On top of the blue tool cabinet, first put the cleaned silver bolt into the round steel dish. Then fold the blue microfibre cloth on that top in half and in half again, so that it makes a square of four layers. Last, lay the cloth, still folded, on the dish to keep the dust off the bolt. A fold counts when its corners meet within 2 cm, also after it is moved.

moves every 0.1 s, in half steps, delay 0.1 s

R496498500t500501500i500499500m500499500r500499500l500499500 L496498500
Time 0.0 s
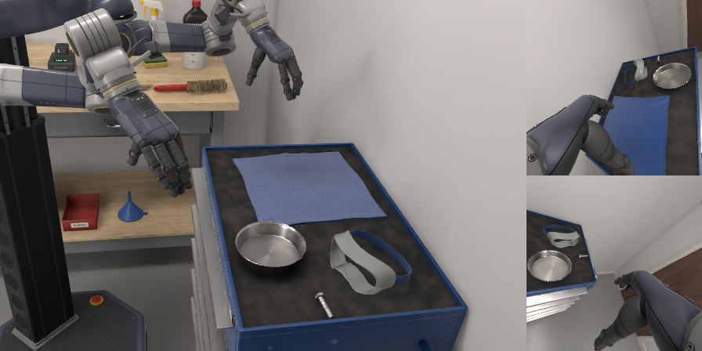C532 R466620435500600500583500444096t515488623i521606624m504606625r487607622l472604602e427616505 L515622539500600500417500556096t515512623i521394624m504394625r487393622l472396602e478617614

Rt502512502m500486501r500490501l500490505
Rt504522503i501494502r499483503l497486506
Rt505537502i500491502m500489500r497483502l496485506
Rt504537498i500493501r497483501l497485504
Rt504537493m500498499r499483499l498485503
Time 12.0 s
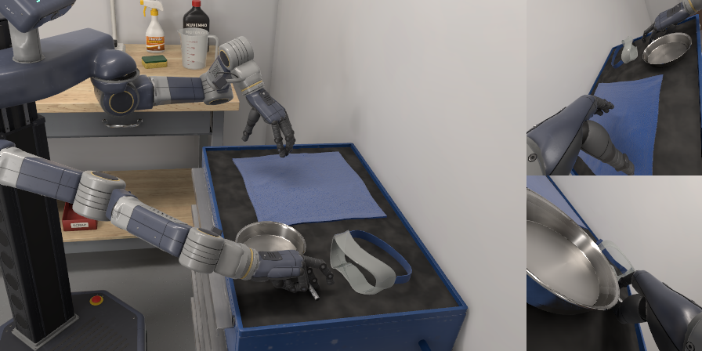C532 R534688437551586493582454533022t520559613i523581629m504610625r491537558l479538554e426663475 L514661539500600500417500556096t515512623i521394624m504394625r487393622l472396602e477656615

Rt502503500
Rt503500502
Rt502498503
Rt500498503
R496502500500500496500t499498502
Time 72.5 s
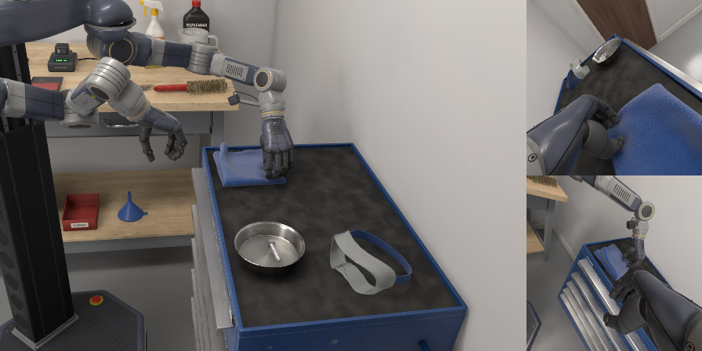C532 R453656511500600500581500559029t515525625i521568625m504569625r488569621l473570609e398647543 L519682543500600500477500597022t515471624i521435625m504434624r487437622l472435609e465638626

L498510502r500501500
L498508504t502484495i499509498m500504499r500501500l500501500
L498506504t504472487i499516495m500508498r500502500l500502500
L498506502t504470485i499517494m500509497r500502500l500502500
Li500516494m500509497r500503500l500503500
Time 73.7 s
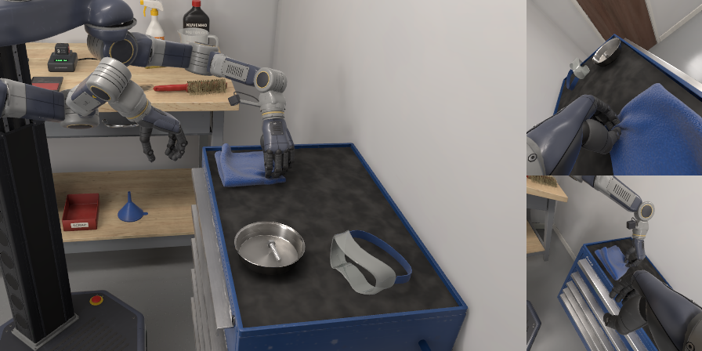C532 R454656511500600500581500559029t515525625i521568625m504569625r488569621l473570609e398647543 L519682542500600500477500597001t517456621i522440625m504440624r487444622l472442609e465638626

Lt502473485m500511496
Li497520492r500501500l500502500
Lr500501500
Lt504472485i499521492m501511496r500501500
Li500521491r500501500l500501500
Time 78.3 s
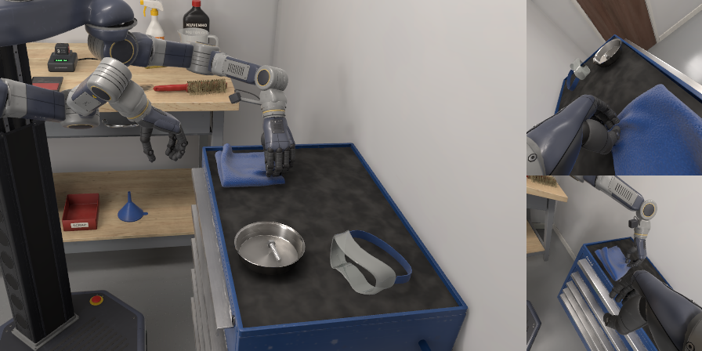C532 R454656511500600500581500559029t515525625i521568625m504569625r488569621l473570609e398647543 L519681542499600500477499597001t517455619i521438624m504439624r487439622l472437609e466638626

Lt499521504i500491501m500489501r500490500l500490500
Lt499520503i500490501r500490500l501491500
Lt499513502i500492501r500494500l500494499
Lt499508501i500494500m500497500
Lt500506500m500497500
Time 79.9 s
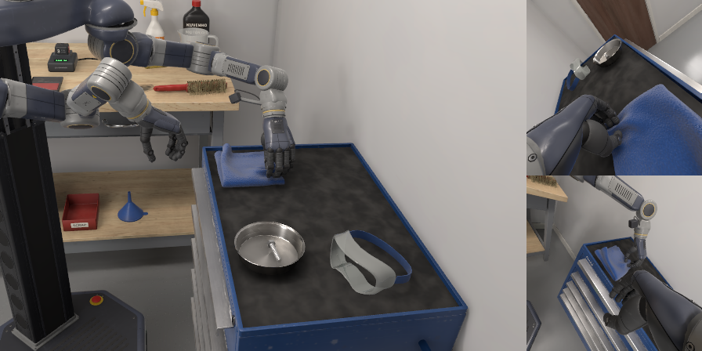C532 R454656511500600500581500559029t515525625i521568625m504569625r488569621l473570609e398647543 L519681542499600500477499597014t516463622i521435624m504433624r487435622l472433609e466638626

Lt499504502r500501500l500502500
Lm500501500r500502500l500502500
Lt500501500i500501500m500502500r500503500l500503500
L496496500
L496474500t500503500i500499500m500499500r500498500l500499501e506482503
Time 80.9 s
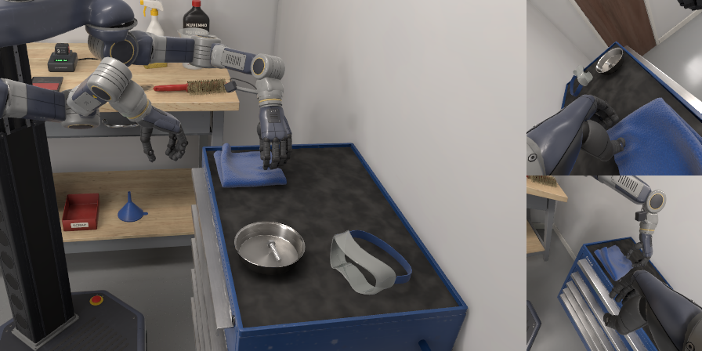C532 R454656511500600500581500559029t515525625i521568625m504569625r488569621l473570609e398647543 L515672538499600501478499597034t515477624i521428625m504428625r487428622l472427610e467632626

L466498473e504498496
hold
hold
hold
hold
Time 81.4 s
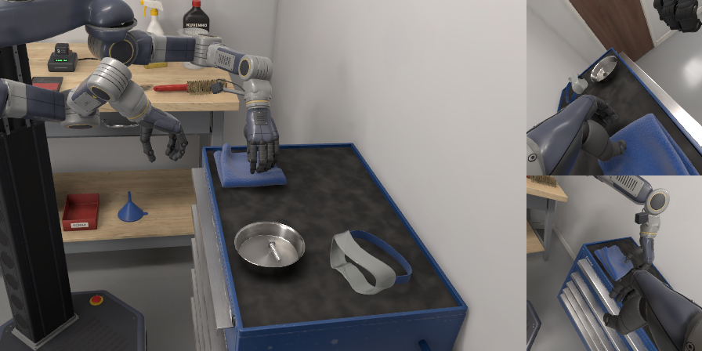C532 R454656511500600500581500559029t515525625i521568625m504569625r488569621l473570609e398647543 L508671533499600501478499598038t515480625i521427626m504426625r487426622l472424610e468631625

L486502523
L474504550
L468506563
L468506567
L466506567e440510543
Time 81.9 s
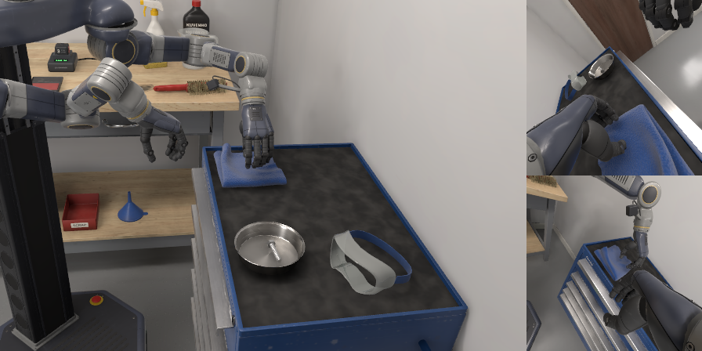C532 R454656511500600500581500559029t515525625i521568625m504569625r488569621l473570609e398647543 L504672542500600500478500598038t515480625i521427626m504426625r487426622l472424610e461634632

L467506561e440506539
L464506545e449508528
L460506527e458510520
L461506509e471508513
L464506497e481506506
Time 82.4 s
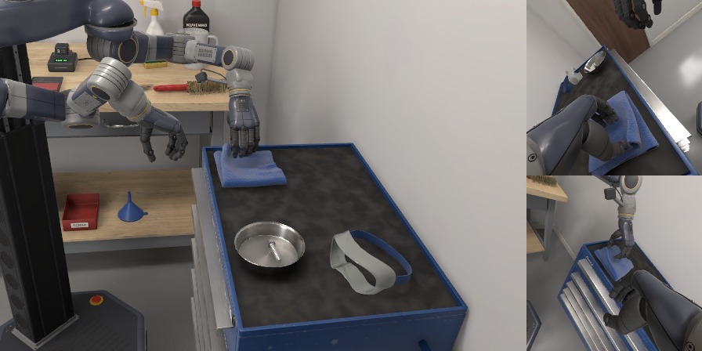C532 R454656511500600500581500559029t515525625i521568625m504569625r488569621l473570609e398647543 L495674556499600500478500598038t515480625i521427626m504426625r487426622l472424610e446637642

L468504493e486504505
L470504493e485504507
L470504493
L472504494
L472506494
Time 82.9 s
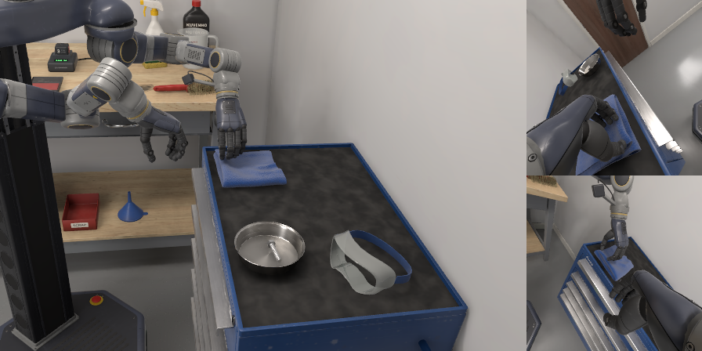C532 R454656511500600500581500559029t515525625i521568625m504569625r488569621l473570609e398647543 L487676555499600500478499598038t515480625i521427626m504426625r487426622l472424610e441638643

L474506496
L484502497
hold
hold
L498498500
L498494500t500503500i500497500m500497500r500497500l500497500
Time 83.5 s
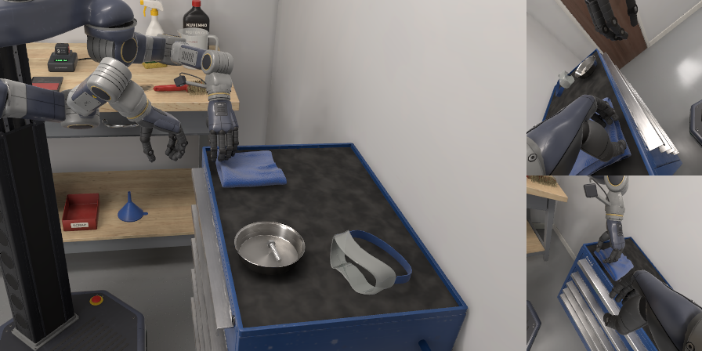C532 R454656511500600500581500559029t515525625i521568625m504569625r488569621l473570609e398647543 L482677554499600501478499598038t515480625i521427626m504426625r487426622l472424610e439639644

L506474499t500510500i500490500m500490500r500490500l500490500
L518456496
L543468490e545476486
L566488484e556484477
L578500481e559494469
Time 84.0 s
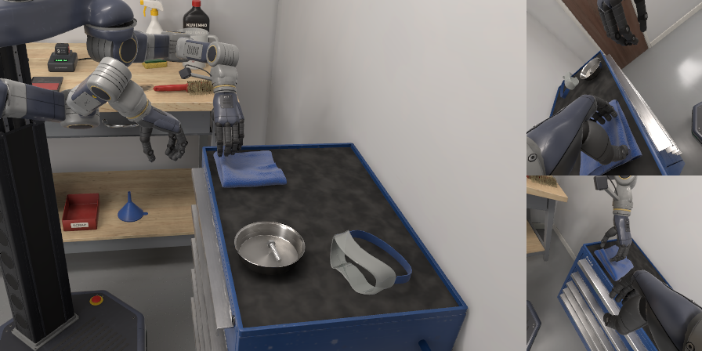C532 R454656511500600500581500559029t515525625i521568625m504569625r488569621l473570609e398647543 L488671553499600501478499598057t515489625i521417626m504417625r487417622l472414610e445636642

L580502483e555496467
L578500483e551494466
L574500482e549494464
L570506484e545496464
L564512486e537502465
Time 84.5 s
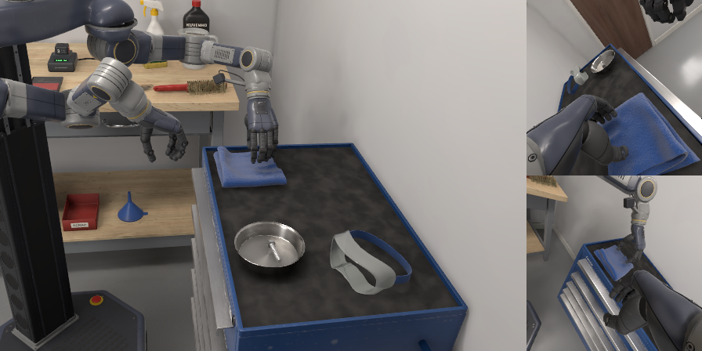C532 R454656511500600500581500559029t515525625i521568625m504569625r488569621l473570609e398647543 L510671548499600501479499598057t515489625i521417626m504416625r487416622l472414610e460634633

L541524492e522508476
L516534495
L500536498
L496532500
L496520502
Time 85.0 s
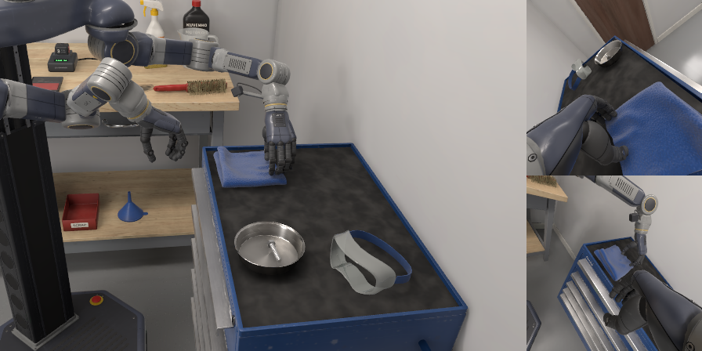C532 R454656511500600500581500559029t515525625i521568625m504569625r488569621l473570609e398647543 L520679546499600501478499598058t515489625i521417626m504416625r487416622l472414610e465636627

hold
hold
L496502502t500504500i500496500m500496501r500496500l500497500
L495502506t500514499i500487499m500487500r500489500l500490497
L495500506t500515499i500486499m500486500
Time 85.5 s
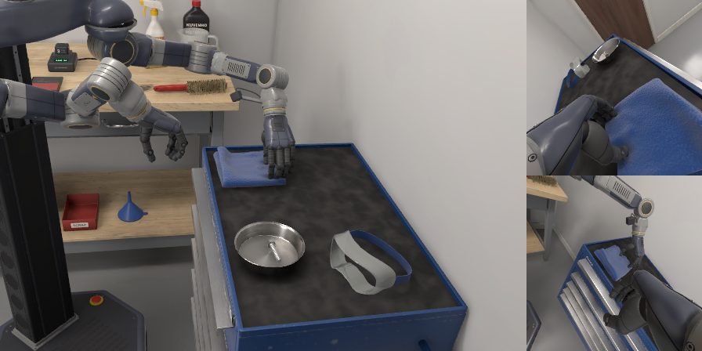C532 R454656511500600500581500559029t515525625i521568625m504569625r488569621l473570609e398647543 L520681546499600500478500598061t515491625i521414626m504414626r487414622l472411609e464638627

L495500506t500514499i500488499m500488499
L495500506t500509499i500492499
L496500504
L496500504t500499500i500499500m500498500r500502500l500501500
L495500506t500486502i500507502m500504501r500503500l500502501
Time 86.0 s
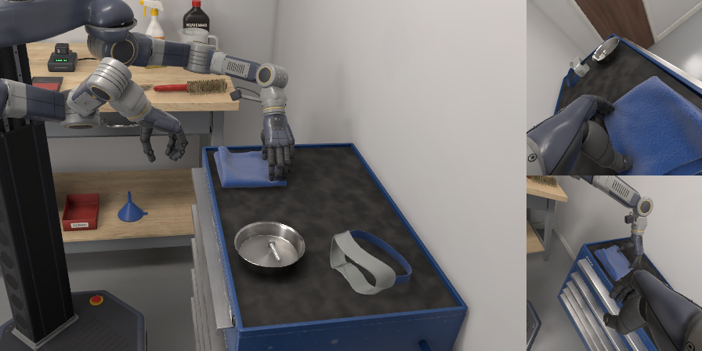C532 R454656511500600500581500559029t515525625i521568625m504569625r488569621l473570609e398647543 L519681548499600500478499598089t515506624i521401625m504401625r487406622l472406607e463638628

Lt501476502i500514502m500508501
Lt501472500i500516501m500509500
Lt501481499m500506500r500502500
Lt500492498i500508499m500506500r500507500l500505501
Lt500496498i500510499m500510500r500514500l500513501
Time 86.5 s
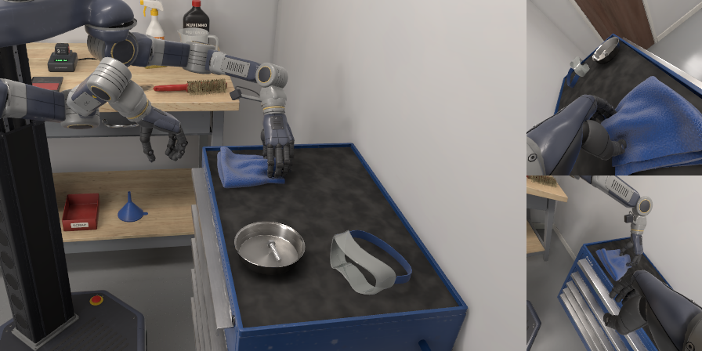C532 R454656511500600500581500559029t515525625i521568625m504569625r488569621l473570609e398647543 L519681549499600500478500598049t516478625i521415626m504411625r487410622l472408608e463638629

Lt500496499i500510499m500510500r500513500l500512500
Lt500495499i500509499m500508500r500509500l500509500
Lt500497500m500505500r500506500l500506500
Lt500499500m500503500r500505500l500505500
Lt500501500m500502500r500505500l500504500
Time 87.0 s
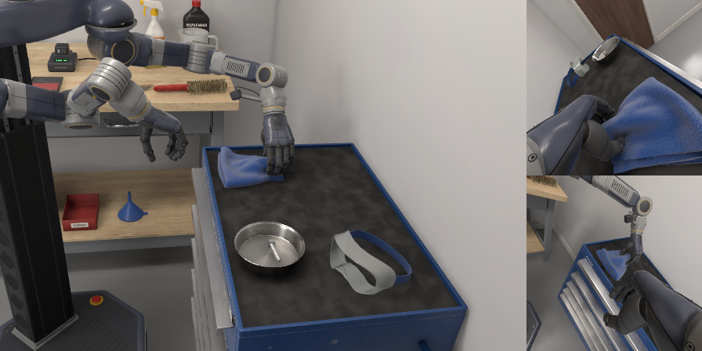C532 R454656511500600500581500559029t515525625i521568625m504569625r488569621l473570609e398647543 L519682549499600500478500598035t516475624i521425625m504424625r487426622l472425609e463638629

Lm500502500r500504500l500503500
Li500502500
hold
Lt500501500
L496486500i500501500
L496468500t500502500
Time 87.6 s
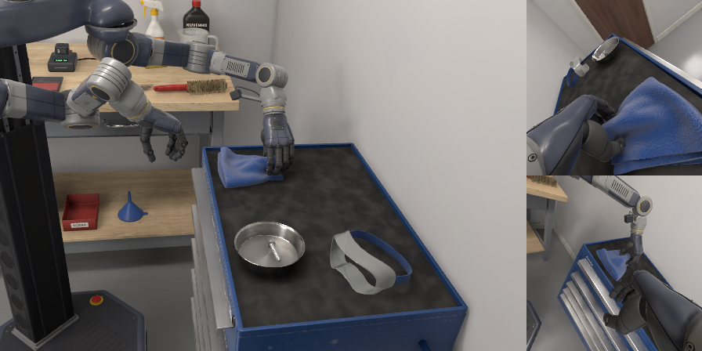C532 R454656511500600500581500559029t515525625i521568625m504569625r488569621l473570609e398647543 L519681549499600500478499598036t516476624i521426625m504425625r487431622l472428609e463638629

L498456500e508474503
L498450500
L496450498
L496452498
L498466498
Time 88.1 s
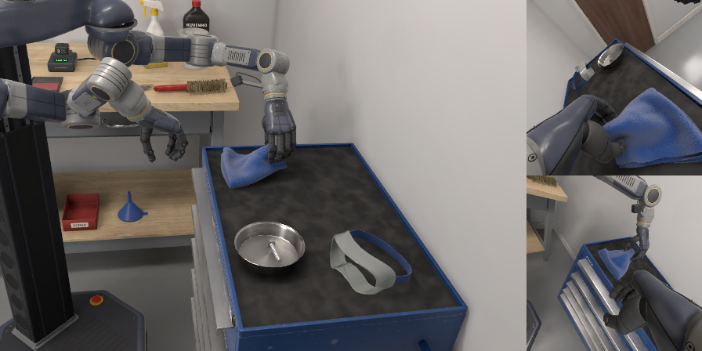C532 R454656511500600500581500559029t515525625i521568625m504569625r488569621l473570609e398647543 L519671549499600501478499598038t515479624i521426625m504426625r487431622l472428609e464633629

Lt500507500i500494500m500495500r500489500l500491500
Lt500515500i500486500m500486500r501487500l500481500
Lt500521500i500480500m500481500r500480500l500480498
Lr500484500
L496498500t500508500i500493500r500489499l500494498
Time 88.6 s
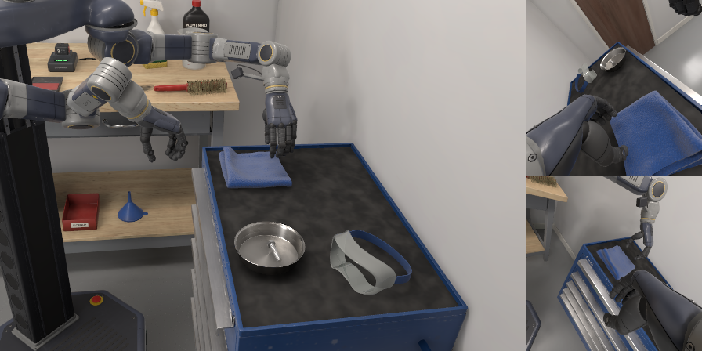C532 R454656511500600500581500559029t515525625i521568625m504569625r488569621l473570609e398647543 L519667549499600501478499598065t515493624i521413625m504413625r488416622l472410609e465631629

hold
Lt500498500i500502500m500501500r500500499l500501500
L491504485t500488500i500510500m500510500r500510500l500509502
L483510462500502500500t500486500i500513500m500512500r500513500l500510502e511500489
L477516446500504500500t500486500i500512500m500512500r500513500l500515501e518504479
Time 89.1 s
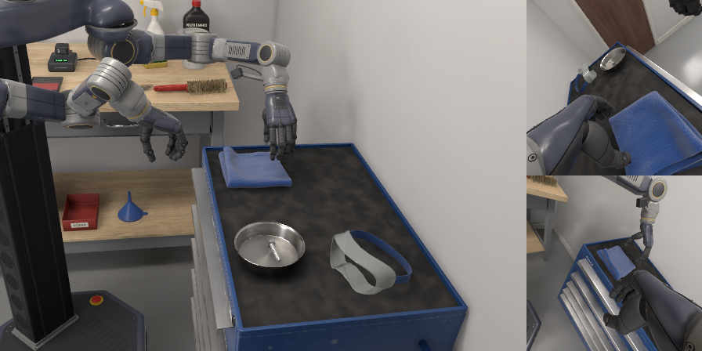C532 R454656511500600500581500559029t515525625i521568625m504569625r488569621l473570609e398647543 L519667548499600500478499598072t515497624i521410625m504409625r488409621l472409608e465631629

L473518439500504500500t500488500i500512500m500512500r500512500l500513500e520506476
L473518439500504500500t500490500i500511500m500512500r500511500l500505500e520504476
L475518444500504498500t500497500i500503500m500501500r500504500l500501500
L481512460t501484497i500509498m500503499r500503500l500503500
L489504483t500498500i500502500m500503500
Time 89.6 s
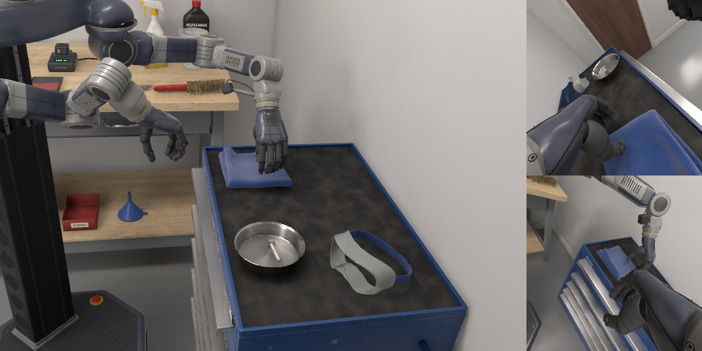C532 R454656511500600500581500559029t515525625i521568625m504569625r488569621l473570609e398647543 L513672532499600501482499598037t515479624i521427625m504427625r488428621l472424609e470632623

Lt500492498i500506499m500505499
Lt501482494i500512497m500508498
Lt499504501i500498500m500500501
L496516502500502500500i500494502
L493542507t499514504
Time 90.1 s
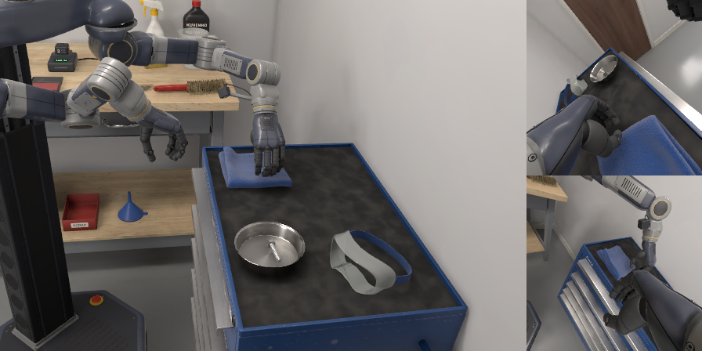C532 R454656511500600500581500559029t515525625i521568625m504569625r488569621l473570609e398647543 L512673530500600501482499598012t516463621i521438623m504433624r488429621l472427609e471632622

L493552507500502500500
L494544503e492522501
L496528502e494510503
hold
hold
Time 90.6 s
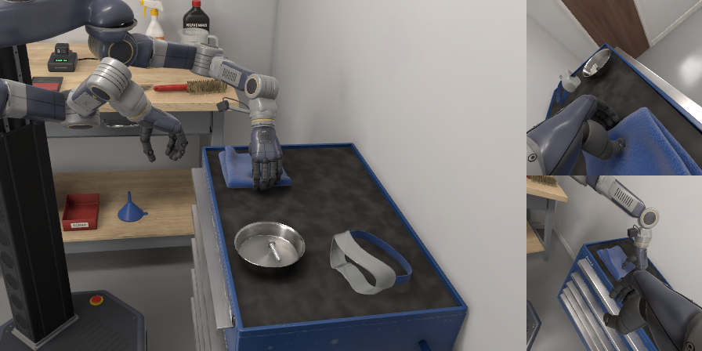C532 R454656511500600500581500559029t515525625i521568625m504569625r488569621l473570609e398647543 L511683531500600500484500599031t515476624i521430626m504430626r488429621l472427609e469638622

hold
Li500502500m500502500l500501500
L498508500t501496501i500506500m500506500r500504500l500505500
L498506500
Lt500496500i500506500m500506500r500504500l501505500
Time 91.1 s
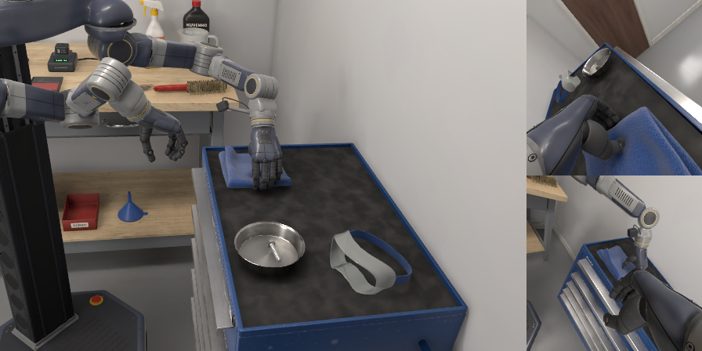C532 R454656511500600500581500559029t515525625i521568625m504569625r488569621l473570609e398647543 L511683531500600501484499599028t515475624i521432626m504432626r488430621l472429609e469637622

Lt500494500i500506500m500506500r500504500l501505500
Lt500498500i500506500m500506500r500504500l500505500
Li500507499m500506499r500504500l500505500
Lt500499499i500507499m500506499r500504500l500505500
Lm500506499r500504500l500505500
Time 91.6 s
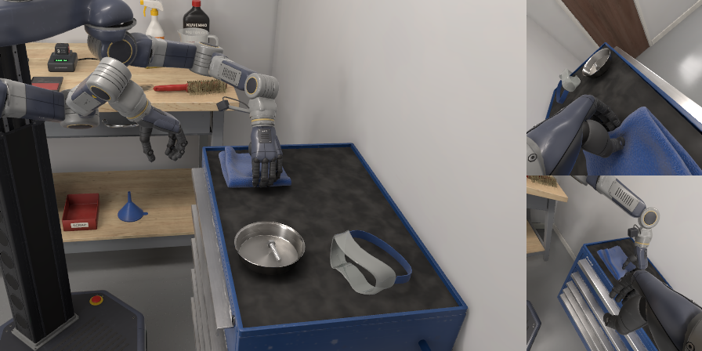C532 R454656511500600500581500559029t515525625i521568625m504569625r488569621l473570609e398647543 L511683531500600501484499599017t515474625i521443625m504442626r488437621l472438609e469637622

L496508500i500505500m500505500r500504500l500505500
Li500504500m500505500r500504500l500505500
Li500505500m500504500r500504500l500505500
Li500506499m500505500r500504500l500505500
Lt500495499i500502499m500501499r500507500l500506500
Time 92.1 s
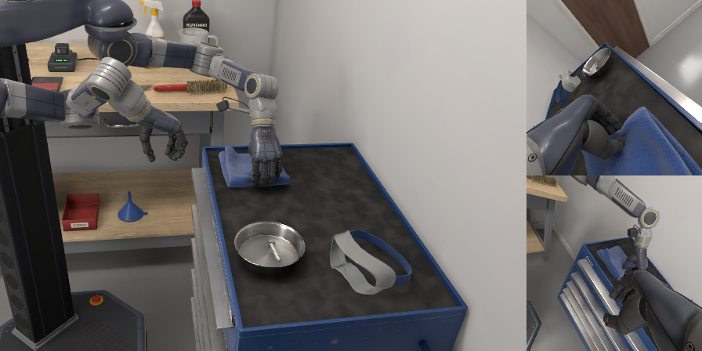C532 R454656511500600500581500559029t515525625i521568625m504569625r488569621l473570609e398647543 L511683531500600501484499599010t515474624i521449626m504449626r488444621l472446609e469637622

Lt502479495i499509496m500505497r500509500
Lt504465487i498516492m500508495
Lt505458482i498519490m501511495
hold
Lt505461482i497521489m501512494
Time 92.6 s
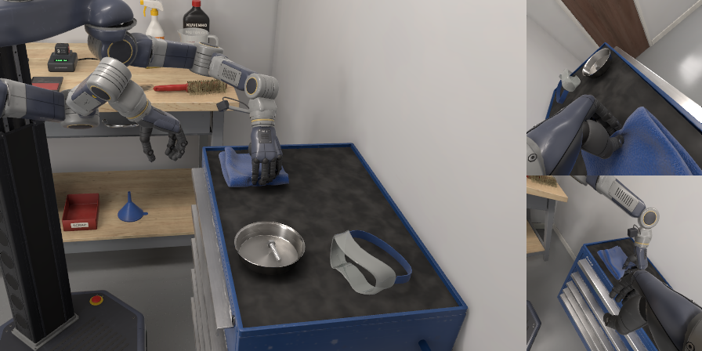C532 R454656511500600500581500559029t515525625i521568625m504569625r488569621l473570609e398647543 L511683532500600501484499599004t515470624i521451625m504450625r488452622l472451609e469637622

Lt505461482i498522489
L497502494t505460481m499513493
L500488482i497523488m501514493
L503470468t505460481
L503458460498500500500i497524488
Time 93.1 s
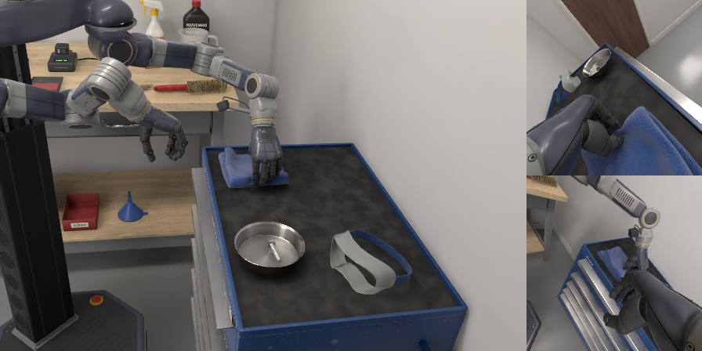C532 R454656511500600500581500559029t515525625i521568625m504569625r488569621l473570609e398647543 L511682530500600501484499599003t515469624i521450625m505451626r488453622l472452609e470637621

L504452458t505460481
L501452462498502500500
L501458466t505459480e522474474
L500476480
hold
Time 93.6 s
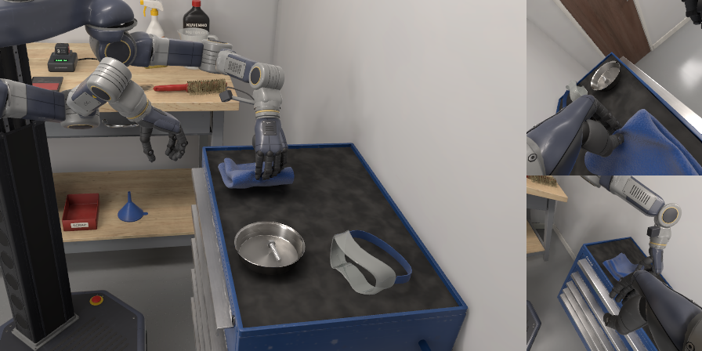C532 R454656511500600500581500559029t515525625i521568625m504569625r488569621l473570609e398647543 L513670520499600500485500599003t516469624i522451625m504451626r488453622l472451609e477631614

L498498500
hold
hold
hold
L499516486
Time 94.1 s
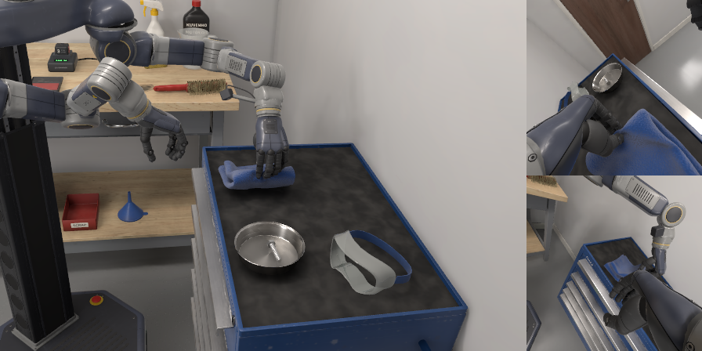C532 R454656511500600500581500559029t515525625i521568625m504569625r488569621l473570609e398647543 L513670519499600500485500599003t516469624i522451625m504451626r488453622l472451609e477630613

L502534474
L502540472
L500536476
L500532482
L497528486e503510488
